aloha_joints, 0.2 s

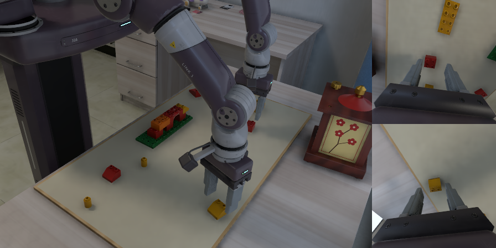R joints -9 70 22 41 0 46 -66, 585 -106 58, 1 0 -100, -97 26 -1, 53. L joints 4 52 23 84 1 21 94, 480 219 71, 0 0 -100, -99 -15 0, 54. Torso joints 748. Base. Camera 791 -567 583, -46 69 -57, 81 58 5
[0.073, 0.914, 0.398, 1.458, 0.010, 0.373, 1.643, 0.57, -0.155, 1.223, 0.388, 0.717, 0.005, 0.803, -1.157, 0.56, 0.748, 0.000, 0.000, 0.000]

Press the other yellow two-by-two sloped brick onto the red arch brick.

[0.089, 0.953, 0.385, 1.414, -0.001, 0.386, 1.643, 0.57, -0.155, 1.224, 0.388, 0.717, 0.005, 0.804, -1.157, 0.56, 0.748, 0.000, 0.000, 0.000]
